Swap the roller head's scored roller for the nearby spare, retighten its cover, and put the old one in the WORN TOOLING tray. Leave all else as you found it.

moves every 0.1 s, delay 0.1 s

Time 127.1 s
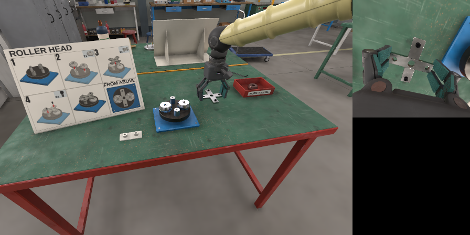C540 R540595404499600500402499480096e613495319

R470466483e486483491
R458484478e478484497
R452495474e474486501
R452500473e472487502
R452501472500499500500e472488502
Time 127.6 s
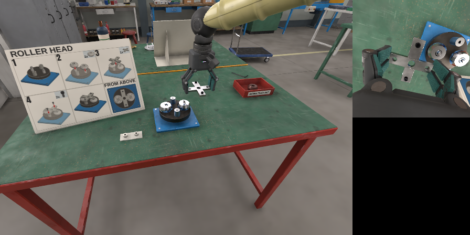C540 R521584393500600500402500480096e605486315

R455502474e473490502
R458504476e474492503
R469507483
R482510489
R493507495
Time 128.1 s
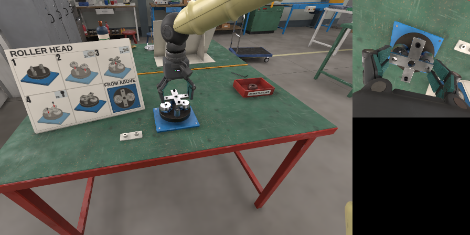C540 R500586382501600500402501479096e590481316

R498502499
hold
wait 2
R501500501
R502502502500501500500
R502503502
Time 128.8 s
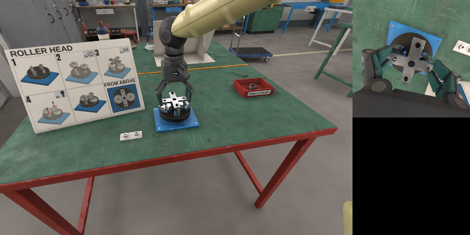C540 R499588381500600500402500479096e588481317

R501502501
R500501500
R499501500
R499501500
hold
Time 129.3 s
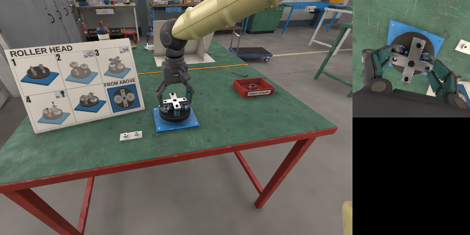C540 R500590382500600500402500480096e588481318

R500500500
hold
R500501501
hold
R500502501
R500503501
R500504501
R500503501
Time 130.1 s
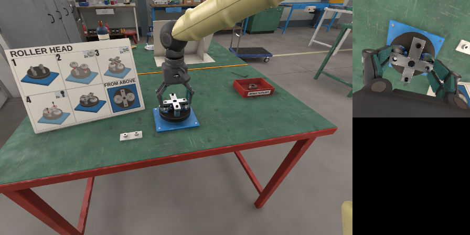C540 R500591382500600500402500480096e588481318

hold
hold
hold
R500500501500500500516
hold
R499500501
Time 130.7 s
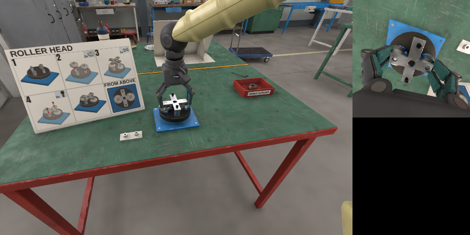C540 R500591382500600500402500480104e588482319

R499500500
hold
hold
R500489500
R500479499500498500474
R500477500500491500500e510501497
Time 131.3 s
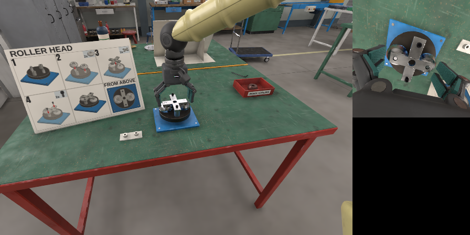C540 R500590382500600500402500480112e588481318

R500483502500481500465e514508504
R500492503500465500500e517516512
R499497503500452500491e520524518
R499499504500447500500
R499500504500446500490e517527519
